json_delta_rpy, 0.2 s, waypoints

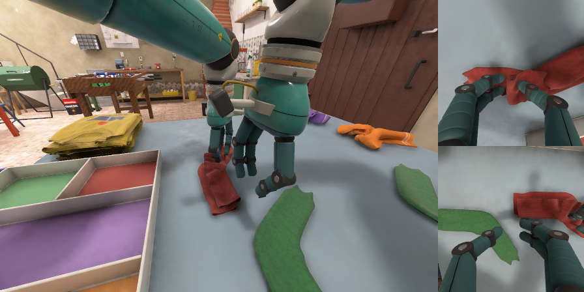R 371 -125 81, 4 11 -99, 99 10 5, 28, tips 0 -23 146, 12 22 147, -12 22 147. L 542 -115 28, 4 -3 -100, -84 54 -5, 22, tips 0 20 146, 12 -19 146, -12 -19 146. Base. Head -14 29. Camera 196 -23 243, 85 -22 -48, -25 -97 0

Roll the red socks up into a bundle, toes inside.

{"right": {"position": {"x": 0.0, "y": 1.0, "z": 0.2}, "rotation": {"roll": 0.7, "pitch": -0.2, "yaw": 0.3}, "thumb": {"thumb_x": 0.0, "thumb_y": 0.2, "thumb_z": 0.2}, "index": {"index_x": 0.0, "index_y": 0.1, "index_z": -0.1}, "middle": {"middle_x": 0.0, "middle_y": 0.1, "middle_z": -0.1}}, "left": {"position": {"x": -3.6, "y": 6.1, "z": 25.0}, "rotation": {"roll": 0.0, "pitch": 0.0, "yaw": -0.5}, "grip": 0.22, "thumb": {"thumb_x": 0.0, "thumb_y": 1.8, "thumb_z": 0.0}, "index": {"index_x": 0.0, "index_y": -1.9, "index_z": 0.0}, "middle": {"middle_x": 0.0, "middle_y": -2.0, "middle_z": 0.0}}, "base": {"forward": 0.0, "left": -0.1, "turn_left": 0.0}, "head": {"pan": 0.2, "tilt": 0.3}}
